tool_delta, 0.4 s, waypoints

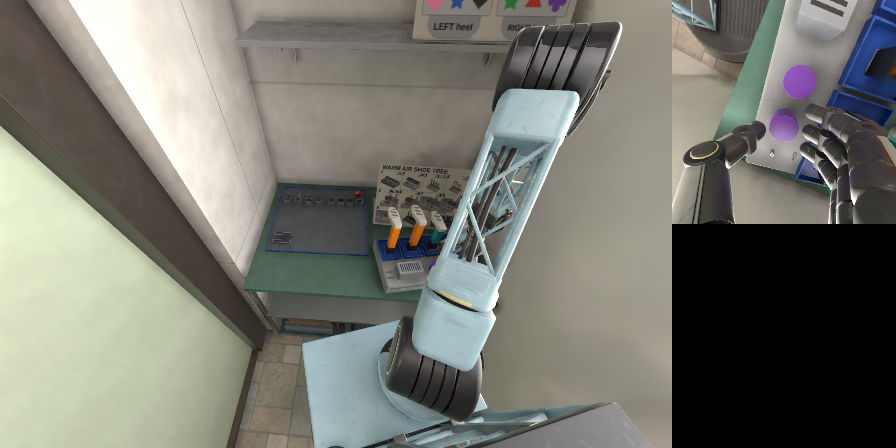R 465 826 494, -4 100 -2, -37 0 93, 49, tips 0 -37 176, 30 35 178, 0 35 178, -30 35 178. Base. Camera 951, 0 77 64, 100 0 0

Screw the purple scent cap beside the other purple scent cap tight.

R501500504500500502485t500507500i500493500m500491500r500493500 B500500500
